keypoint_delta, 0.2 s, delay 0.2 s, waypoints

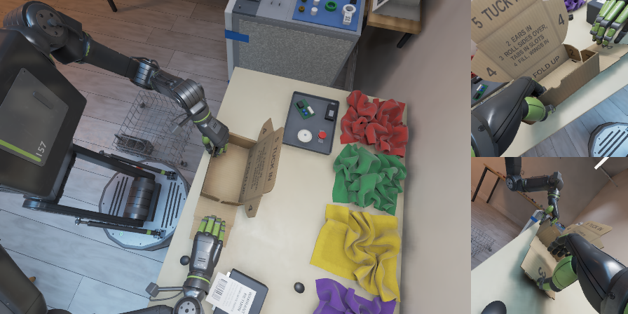R -94 761 61, 8 86 51, 18 -51 84, 64, tips 15 7 124, 21 86 125, 4 86 125, -12 87 122, -28 89 109. L -89 747 315, -22 96 -15, -91 -14 40, 0, tips 14 -43 124, 20 -56 126, 4 -54 126, -12 -50 122, -26 -51 109. Base. Camera 1615, -1 93 37, 100 1 0

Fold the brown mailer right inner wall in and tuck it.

R510510520501498504499502496t500500500i500500500m500500500r500500500l500500500 L498502500500500500500500500t499471486i499520490m500501500r500504497l500500500 B500500500
